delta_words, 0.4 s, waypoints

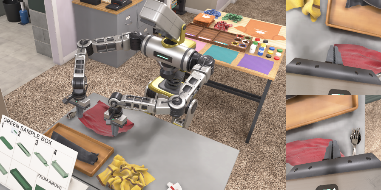R -295 1068 1234, -3 100 -5, -86 0 51, 2. L -93 1067 1104, -3 100 -5, -86 0 52, 2. Base. Camera 1952, 3 59 80, 100 -5 0

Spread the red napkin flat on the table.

R right 1 up 61 near 4 tipnear 4 tipleft 3 close 2 L right 7 up 58 near 4 tipnear 5 tipleft 3 open 4 B500500500
